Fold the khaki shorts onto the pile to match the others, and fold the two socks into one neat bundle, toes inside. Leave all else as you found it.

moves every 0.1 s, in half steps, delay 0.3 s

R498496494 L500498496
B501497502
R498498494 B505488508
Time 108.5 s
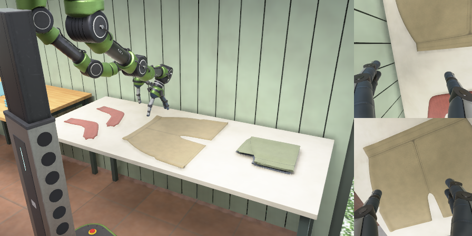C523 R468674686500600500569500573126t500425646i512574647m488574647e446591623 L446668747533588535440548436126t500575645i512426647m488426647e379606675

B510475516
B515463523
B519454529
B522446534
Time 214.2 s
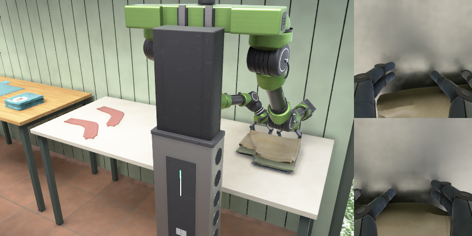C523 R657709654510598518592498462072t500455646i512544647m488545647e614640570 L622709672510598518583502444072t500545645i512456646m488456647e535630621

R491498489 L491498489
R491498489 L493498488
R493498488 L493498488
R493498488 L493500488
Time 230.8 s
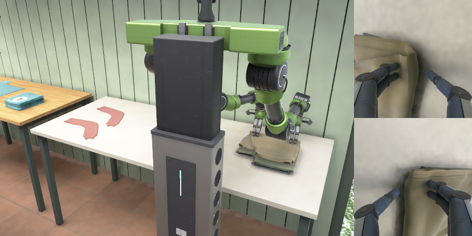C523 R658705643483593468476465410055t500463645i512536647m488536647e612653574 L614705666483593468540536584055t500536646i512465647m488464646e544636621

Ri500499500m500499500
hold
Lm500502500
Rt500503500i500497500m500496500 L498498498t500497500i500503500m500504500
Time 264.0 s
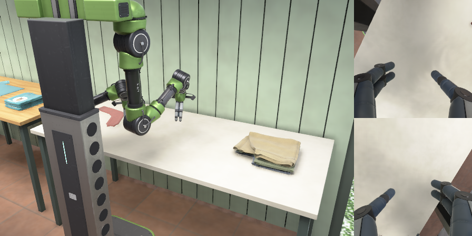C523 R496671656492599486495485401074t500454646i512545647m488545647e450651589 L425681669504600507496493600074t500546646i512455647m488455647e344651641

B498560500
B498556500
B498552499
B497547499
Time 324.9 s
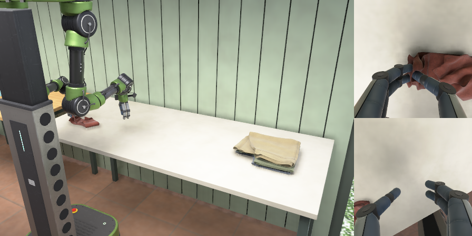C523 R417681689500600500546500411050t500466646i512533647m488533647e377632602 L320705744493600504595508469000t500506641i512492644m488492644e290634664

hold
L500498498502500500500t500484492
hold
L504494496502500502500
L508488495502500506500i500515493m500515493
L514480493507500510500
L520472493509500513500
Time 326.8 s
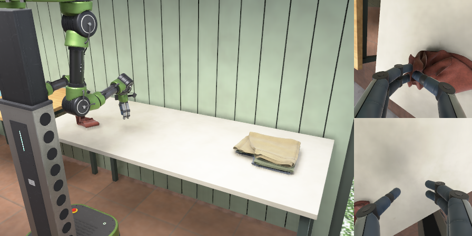C523 R417681689500600500546500411050t500466646i512533647m488533647e377632602 L334693738463590522585542469000t500505641i512492645m488492645e286634664

L527506484505504514500
L519504489503502510500
L510502493
L504500496502500502500
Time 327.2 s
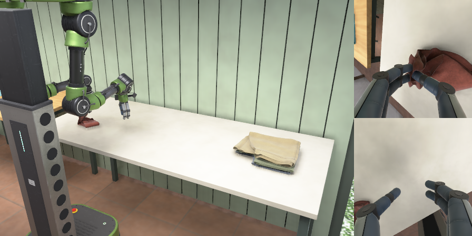C523 R417681689500600500546500411050t500466646i512533647m488533647e377632602 L340694735453584528578554470000t500505641i512492645m488492645e288634668

hold
hold
L498500498
hold
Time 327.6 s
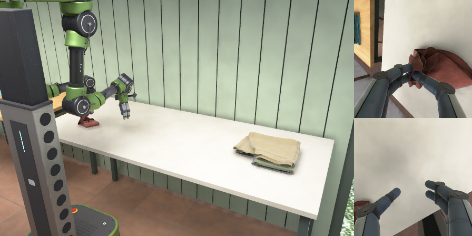C523 R417681689500600500546500411050t500466646i512533647m488533647e377632602 L343695734449581529575558470000t500505641i512492645m488491645e290634670

hold
L498500498
L496500500
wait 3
L502500496500500502500
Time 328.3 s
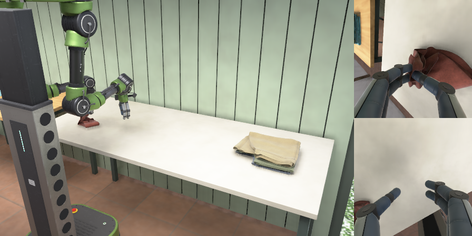C523 R417681689500600500546500411050t500466646i512533647m488533647e377632602 L343695734449581530575559470000t500505641i512492645m488491645e290634670

L508502493500500504500
L515504491502502506500
L519504489502502506500
L523508486503502508500
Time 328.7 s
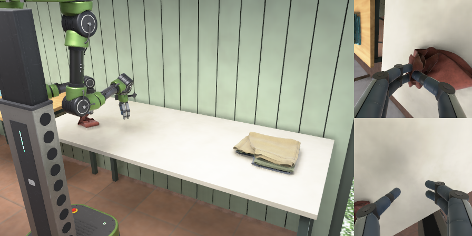C523 R417681689500600500546500411050t500466646i512533647m488533647e377632602 L343695734449581530575559470000t500505641i512492645m488491645e290634670

L523510484503502508500
L523512486503504508500
L519512487502504506500
L519514487500504504500
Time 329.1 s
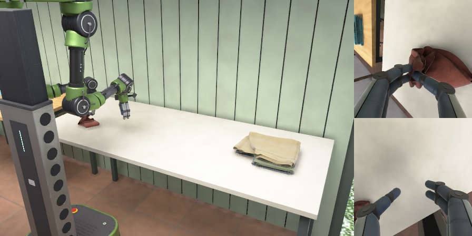C523 R417681689500600500546500411050t500466646i512533647m488533647e377632602 L346696732446578531573562470000t500505641i512492645m488491645e292634672

L517514487500502504500
L513512491498502504500
L510510493
hold
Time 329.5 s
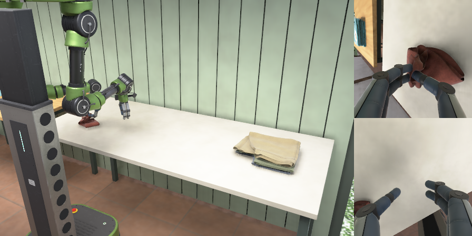C523 R417681689500600500546500411050t500466646i512533647m488533647e377632602 L350698730443575533569565469000t500505641i512492645m488491645e295634674

L500502498500502500500
hold
hold
hold
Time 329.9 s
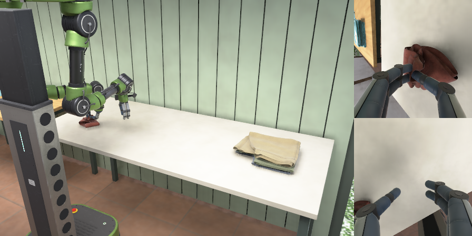C523 R417681689500600500546500411050t500466646i512533647m488533647e377632602 L352700729442574533567567468000t500505641i512492645m488491645e297634675

L500500498
L502502500500498500500
L504506500502496500500
L506508502
L508508501502496498500
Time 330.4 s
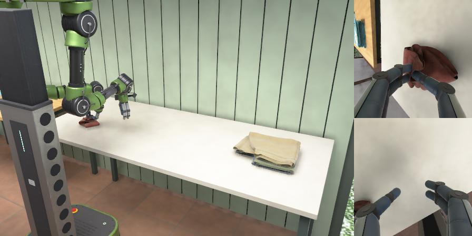C523 R417681689500600500546500411050t500466646i512533647m488533647e377632602 L352700729442574534567567468000t500505641i512492645m488491645e297634675

L508508503502498498500
L508508501502496498500
L506506500498496496500t500490495i500511495m500511495
L506502498491496493500t500503502i500500499m500500499
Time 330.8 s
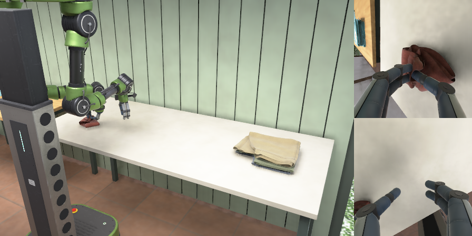C523 R417681689500600500546500411050t500466646i512533647m488533647e377632602 L353702730442574533568567470000t500505641i512492645m488491645e299634675

L504500498485496491500t500512504i500492502m500493502
L504498498485498487500t500513504i500491502m500492502
L506496498485498485500t500515503i500488502m500488502
L506496496487500481500t500506501i500495501m500494501
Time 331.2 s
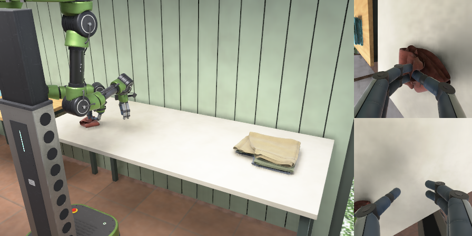C523 R417681689500600500546500411050t500466646i512533647m488533647e377632602 L354703730443576531570565470000t500506642i512491645m488491645e300634676

L506496496486500475500t500508500i500491500m500491500
L508496493486500471500t500503500i500496500m500496500
L510494493486500471500t500509500i500490500m500490500
L512494493488500471500t500503500i500497500m500497500
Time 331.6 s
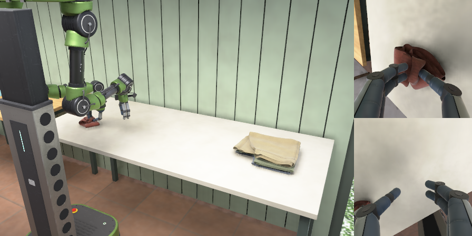C523 R417681689500600500546500411050t500466646i512533647m488533647e377632602 L356703729449583523576556466024t500521646i512481647m488481647e299634676

L514494495490500475500t500510500i500490500m500490500
L513496491490500477500t500503500i500497500m500497500
L513494491491500481500t500510500i500490500m500490500
L513494491493500482500t500511500i500489500m500489500
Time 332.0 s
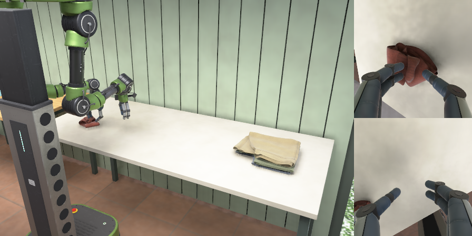C523 R417681689500600500546500411050t500466646i512533647m488533647e377632602 L358702728465592516584538462039t500528646i512473647m488473647e295634674

hold
L504498498498500494500
hold
hold
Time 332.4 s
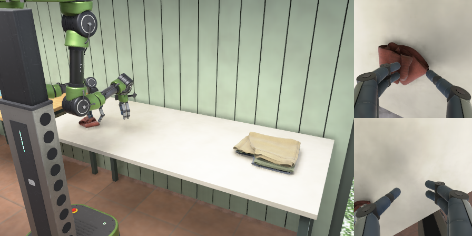C523 R417681689500600500546500411050t500466646i512533647m488533647e377632602 L361702727477597510588525460058t500538646i512463647m488463647e293634673

hold
R502498496t500499500i500501500m500501500 L498490496t500501500i500499500m500499500
R506496494t500497500i500503500m500503500 L496480496500498500500t500503500i500497500m500497500
R511492489500502500500 L494464496500496500500
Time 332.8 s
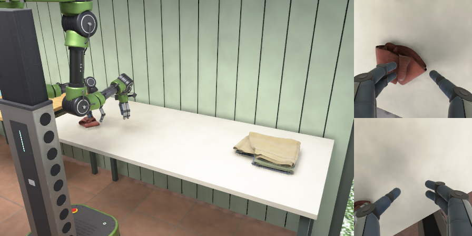C523 R417681689500600500546500411050t500466646i512533647m488533647e377632602 L362702727480597509589522460068t500543646i512458647m488458647e293634672

R517490487t500497500i500504500m500504500 L490454499500494498500t500504500i500496500m500496500
R523488482500504500500t500496500i500504500m500504500 L484442503500492496500i500496500m500496500
R527486482i500504500 L474436504498490496500t500504500i500495500m500496500
R529486480500504500500t500495500i500505500m500505500 L463436509498488496500m500496500
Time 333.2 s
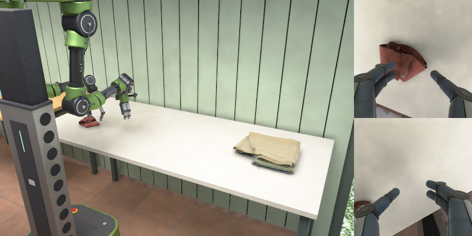C523 R418681688500600500546500411055t500463646i512535647m488535647e377632602 L361698727480598509589522461072t500546646i512456647m488456647e292634672

R531484480 L453440511498486498500t500504500i500496500m500496500
R531486478500504500500t500494500i500506500m500506500 L443448516500484498500
R531486480500504498500t500496500i500504500m500504500 L439456520500482498500t500505500i500496500m500496500
R529486480t500494500i500506500m500507500 L431468521500482498500
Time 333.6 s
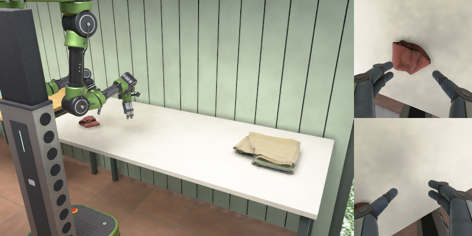C523 R423679685500600501544501410064t500459646i512540647m488540647e376632603 L357687728482598507592519466081t500550646i512451647m488451647e290634670

R529484480498504500500m500504500 L429476521500480498500t500504500i500496500m500496500
R527482480498504500500t500494500i500507500m500507500 L425484519500480500500
R527482480500504500500i500505500m500504500 L425490517500478500500t500503500i500496500m500496500
R527484480500504498500t500494500i500506500m500506500 L425492517500478502500
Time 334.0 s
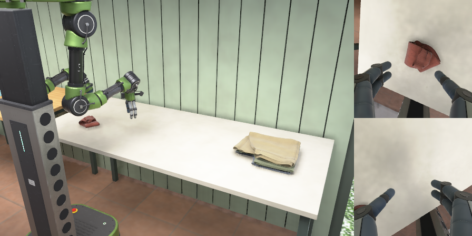C523 R429676682500600501542501409077t500453646i512546647m488546647e375632605 L346680731483598504596517476090t500555646i512447647m488447647e287634666

R527484480m500505500 L425494517500478502500t500502499
R527486480500504500500t500495500i500505500m500506500 L431494519500480502500
R523488482t500495500i500505500m500505500 L439498516500482502500t500501500i500499500m500499500
R517492487 L453498511500486502500t500501500i500499499m500499499
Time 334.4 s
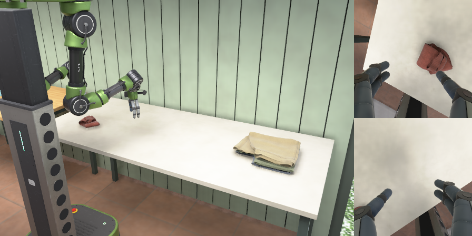C523 R434673679500600501540500408089t500446646i512553647m488552647e375633608 L332678735483599502598517489097t500557646i512443647m488444647e286634660

R511494491 L466498506
R508496493 L482498503502496502500
hold
hold
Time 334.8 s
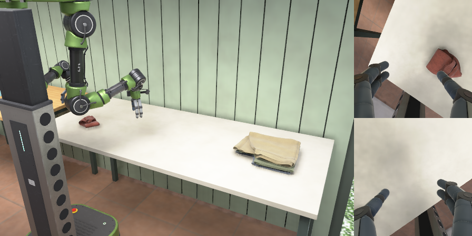C523 R438672676500600501539501408099t500441646i512558647m488558647e376633610 L322677737483599500599517500099t500559645i512443647m488443647e287633657

L498500498500500500500
hold
hold
L500498498
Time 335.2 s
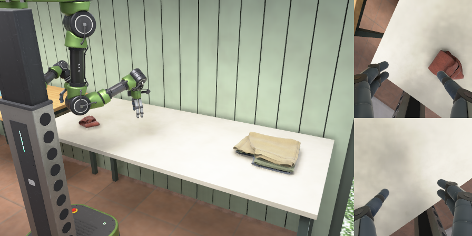C523 R438671675500600501539501408100t500441646i512558647m488558647e376633610 L321677738482598500598518501099t500559645i512442646m488442646e287633657

hold
R498498500
hold
hold
R498500498
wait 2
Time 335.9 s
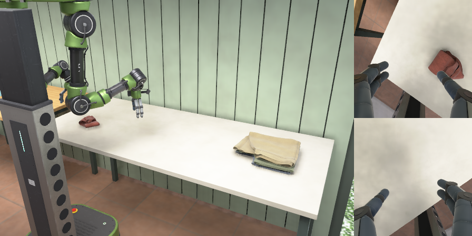C523 R438671676500600500539501408100t500441646i512558647m488558647e376633610 L321677738482598500598518501099t500559645i512442646m488442646e287633657

L504500496
L512502493500502500500t500499500i500501500m500501500
L523504488500506498500
L533504486500510498500t500499500i500501500m500502500
L541506483500512496500t500499500i500501500
L547510481500514496500t500499500i500502500
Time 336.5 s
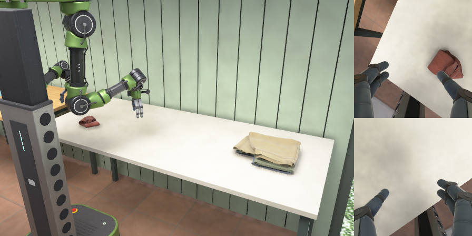C523 R438671676500600500539501408100t500441646i512558647m488558647e376633610 L322678737482598500598518500099t500559645i512443646m488443646e287633657

L551516480500516496500t500495501i500505501m500504501
L553518480500518498500t500499500i500502500m500502500
L553522482500518498500t500495500i500504500m500504500
L551524482500518498500t500500499i500501500m500501500
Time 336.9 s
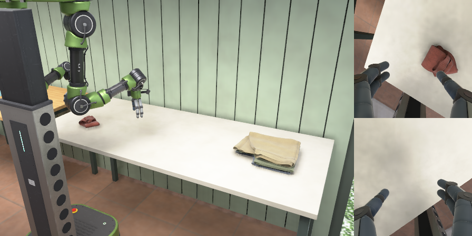C523 R438671676500600500539501408100t500441646i512558647m488558647e376633610 L330679735484599501598516492096t500557645i512444646m488444646e285633658

L549528485500518498500i500499500m500499500
L549530487500520498500t500501500
L545534489500520500500i500499500
L544534493502520502500
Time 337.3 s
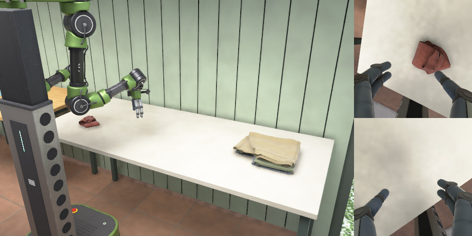C523 R438671676500600500539501408100t500441646i512558647m488558647e376633610 L339683732485599503597516482090t500554645i512447647m488447646e285634660

L540536497502520504500
L536538500502518506500
L530544500503516510500
L522548500505512510500m500501500
